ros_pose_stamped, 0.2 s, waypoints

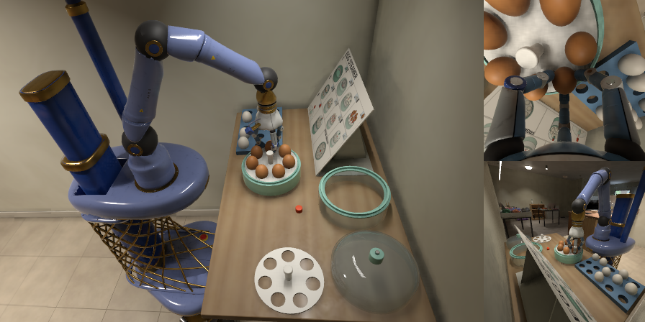R 465 118 91, -1 0 -100, -38 93 0, 36, tips 0 -26 146, 23 13 146, -22 13 146. Base. Camera 582 -702 780, -20 71 -67, 98 15 -13
pose: {position: {x: 0.4653, y: 0.1181, z: 0.0911}, orientation: {x: 0.193, y: -0.981, z: 0.001, w: 0.003}}
gripper: {position: 0.0364}
thumb: {thumb_x: 0.0000, thumb_y: -0.0261, thumb_z: 0.1462}
index: {index_x: 0.0233, index_y: 0.0131, index_z: 0.1462}
middle: {middle_x: -0.0223, middle_y: 0.0128, middle_z: 0.1463}
base: {forward: 0.0000, left: 0.0000, turn_left: 0.000}

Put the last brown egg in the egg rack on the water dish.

pose: {position: {x: 0.4651, y: 0.1180, z: 0.0891}, orientation: {x: 0.193, y: -0.981, z: 0.001, w: 0.003}}
gripper: {position: 0.0217}
thumb: {thumb_x: 0.0000, thumb_y: -0.0205, thumb_z: 0.1441}
index: {index_x: 0.0162, index_y: 0.0090, index_z: 0.1439}
middle: {middle_x: -0.0143, middle_y: 0.0088, middle_z: 0.1433}
